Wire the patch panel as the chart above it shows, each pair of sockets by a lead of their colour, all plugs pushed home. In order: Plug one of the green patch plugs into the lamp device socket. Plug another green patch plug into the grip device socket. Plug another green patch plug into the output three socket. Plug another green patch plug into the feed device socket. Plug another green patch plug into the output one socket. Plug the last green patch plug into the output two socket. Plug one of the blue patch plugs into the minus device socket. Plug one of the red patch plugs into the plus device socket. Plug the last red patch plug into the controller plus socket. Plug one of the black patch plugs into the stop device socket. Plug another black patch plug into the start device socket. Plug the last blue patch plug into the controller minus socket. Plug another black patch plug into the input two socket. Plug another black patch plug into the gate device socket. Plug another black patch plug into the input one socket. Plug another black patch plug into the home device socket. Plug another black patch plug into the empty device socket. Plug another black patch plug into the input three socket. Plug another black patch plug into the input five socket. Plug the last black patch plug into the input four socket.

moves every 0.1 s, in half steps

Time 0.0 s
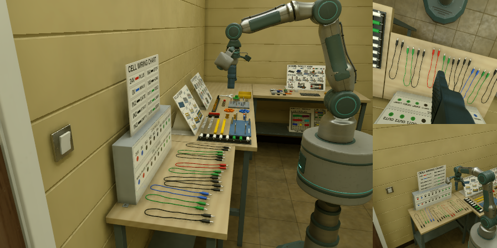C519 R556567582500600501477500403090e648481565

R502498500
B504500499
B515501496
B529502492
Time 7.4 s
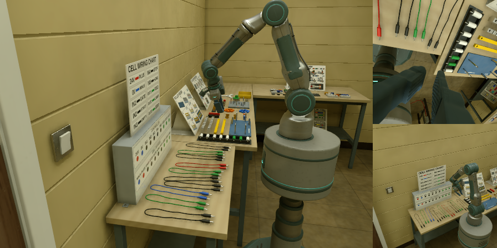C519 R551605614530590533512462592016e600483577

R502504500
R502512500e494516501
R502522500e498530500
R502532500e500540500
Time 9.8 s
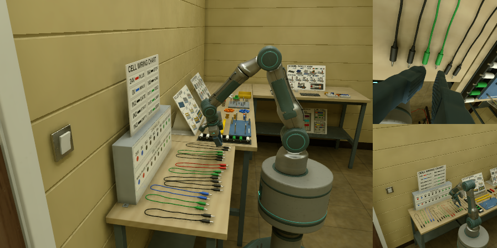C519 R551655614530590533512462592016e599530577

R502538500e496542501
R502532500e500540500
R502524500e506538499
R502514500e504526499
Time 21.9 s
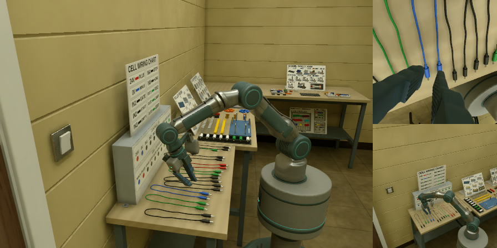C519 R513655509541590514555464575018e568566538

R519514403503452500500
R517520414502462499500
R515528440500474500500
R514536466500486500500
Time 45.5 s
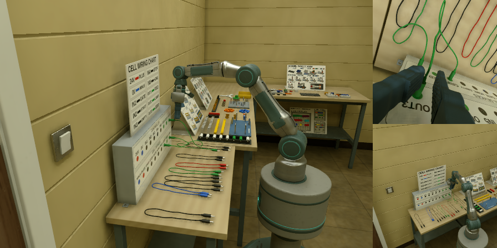C519 R491621625490598482503483402018e583552595

R581510437500434502500
R572520439500430502500
R565522440498430501497
R560522442497432501500
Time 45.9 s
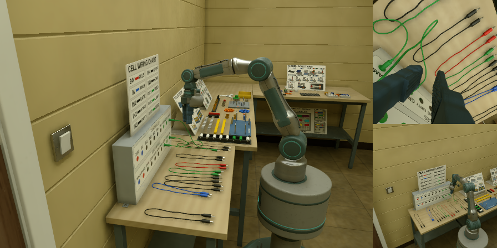C519 R506625612498598479551483415018e594544588

R555522444497432501500
R551524446497430500500
R549522447497430500500
R546522448496432501500
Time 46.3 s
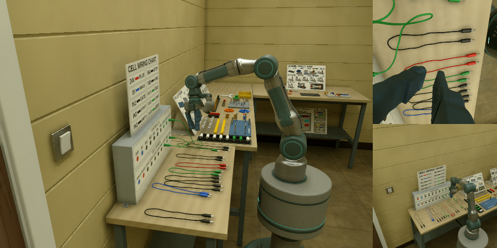C519 R517630600507597479586483452015e599541583

R545522450496432500500
R543524449496430500500
R543524446496430499500
R544524445498432498500
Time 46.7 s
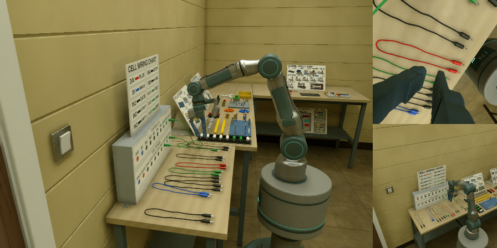C519 R527636589517597482598483502015e601539578

R545524445498432498500
R546526445496432498500
R547528443497432497500
R546530443496432499500
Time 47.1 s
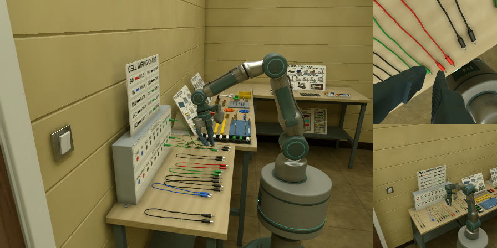C519 R536642577526596492585482550015e604538572

R547532443496432498500
R549534439497432498500
R552536433498432496500
R551540433499438496500
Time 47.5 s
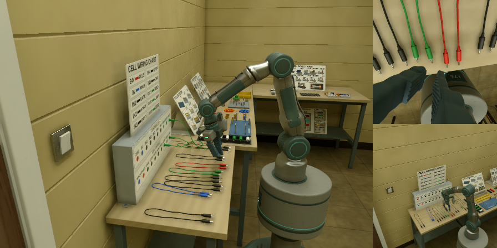C519 R547650564529596505548481586015e608537567

R550544436498446497500
R542546453497462499500
R529546475497480499500
R517534493
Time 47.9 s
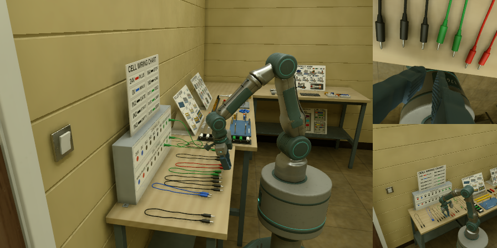C519 R556660553528595513520481596015e607537562

R508514500498500501500
R504500501
hold
hold
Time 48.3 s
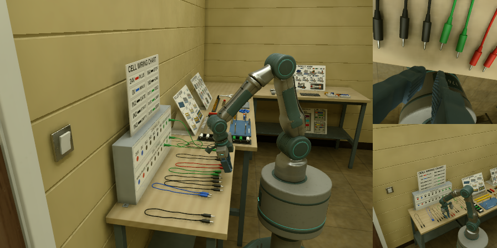C519 R556662553528595513520481596015e607537562

R499510511
R498522517
R501528518
R504526514
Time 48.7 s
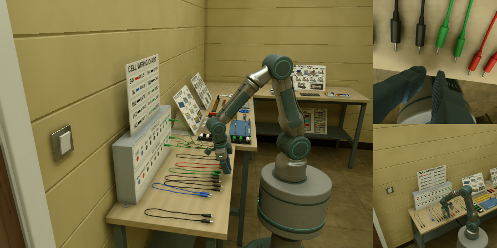C519 R556667556528595512520482596015e604538562

R504524507
R499520502
R486512504
R471504508
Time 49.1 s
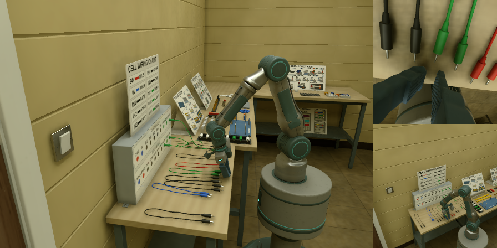C519 R555671557528595513520481596015e599540561

R463498510
R463498510
R465498509
R465498507
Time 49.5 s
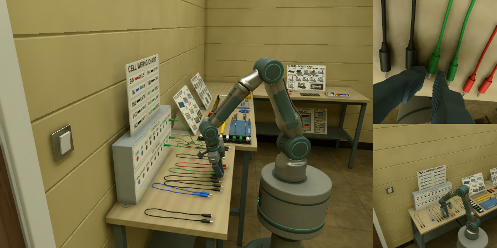C519 R546671559528595512520482596015e594542562

R465500507
R467500509502500499497
R481502507516500498500
R494504502528500495494
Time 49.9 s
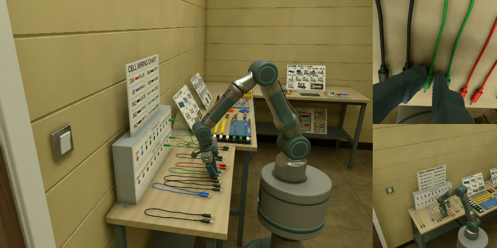C519 R540672560529594516520477595013e588545561

R501506498528500494500
R502506501520500496500
R503508503510500499500
hold
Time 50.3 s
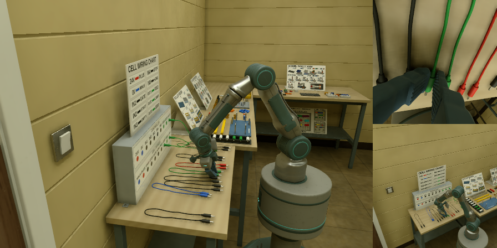C519 R540673560532590531519462590009e584548556

R503510503
R503510503498500501495
R503510503497500499495
R505508503499500498495
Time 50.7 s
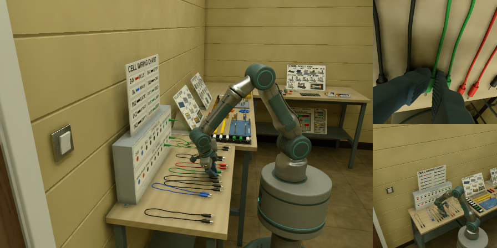C519 R540673560532590531519462590008e584548556

R505506503
R505504503
R505492503
R504476501498500501500
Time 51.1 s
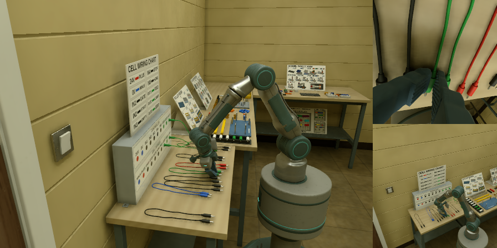C519 R540672560532589531519462590007e584548556

R503460495
R501452491
R500468494
hold
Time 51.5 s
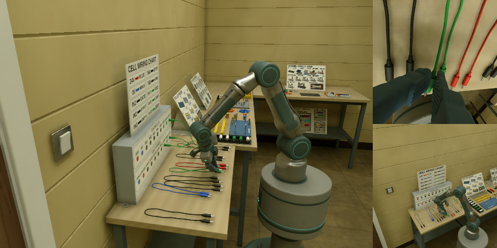C519 R540665558532590531519462591007e589545557

R501498502
hold
R501494504
R491478518498506501500
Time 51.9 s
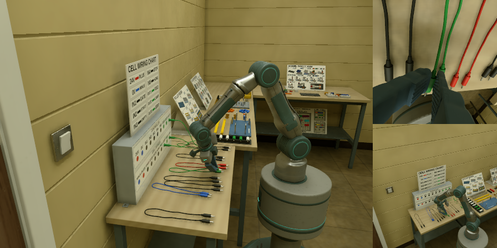C519 R539664559532590531520462590007e589545557

R484456530496514501500
R503426533492530503500
R527404528491544503500
R540392522489554505500
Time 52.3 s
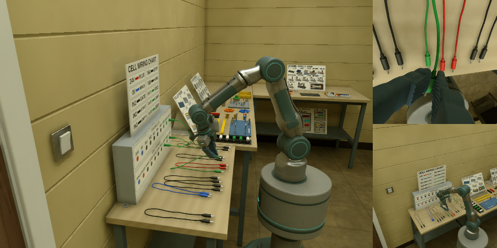C519 R541647565535592516543469585007e597541563

R539394517489560506500
R533398513490564507500
R529402512491564508500
R525408515491564510500
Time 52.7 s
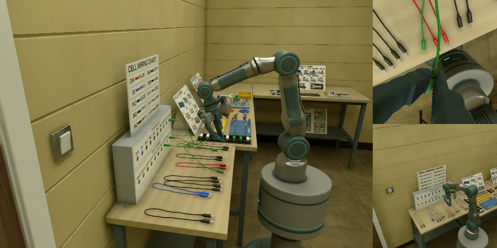C519 R547626568531595493579479557007e615535569

R520412517492564511500
R510416522493564512500
R497424527495562513500
R470450533499562512500
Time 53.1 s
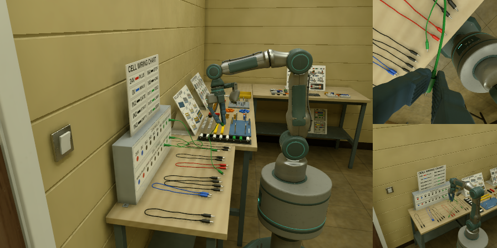C519 R547609573514596477598490515007e629533570

R445480537500564512500
R430510536501564514500
R430528532503564516500
R432540528507564515500
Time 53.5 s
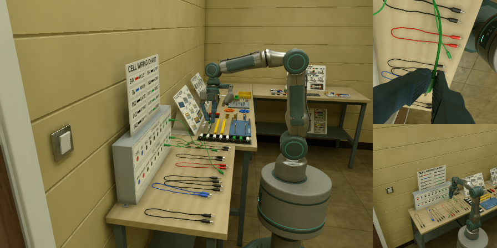C519 R532612581494597477595498467007e627533571

R431544526509564516500
R428548526511564515500
R430552526511564515500
R431556527512562513500
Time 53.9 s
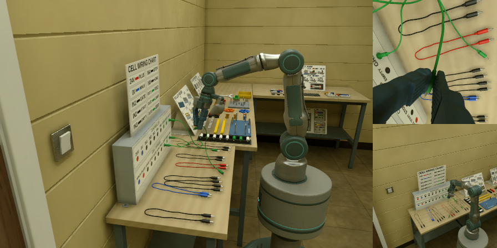C519 R516623587476597491568510428007e622534572

R433558531512562511500
R432558531513562509500
R430560534516562509500
R430566537517562507500
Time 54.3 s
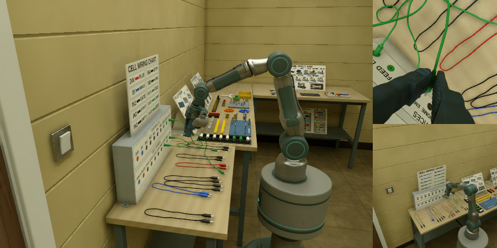C519 R502636595472595513528521406007e609537573

R431570543516560504500
R438564551514552502500
R446554556512544502500
R461540557510532501500
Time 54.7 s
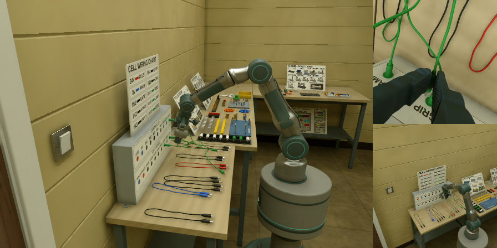C519 R489649606480593530492529405007e588545575

R474530554508520500500
R484520545504510502500
R492514533
R498504518502500500500
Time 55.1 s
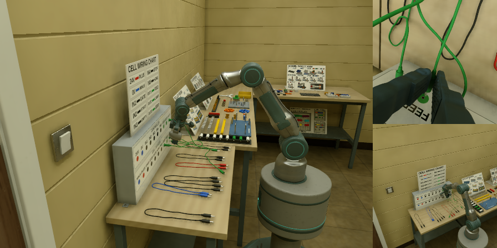C519 R485654615482593533485531406007e581549578

R501500506
hold
hold
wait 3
R502498498
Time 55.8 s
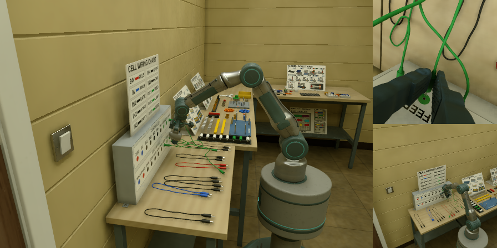C519 R485654615482592534485531406007e581550579

hold
hold
hold
R498498502
R494500503
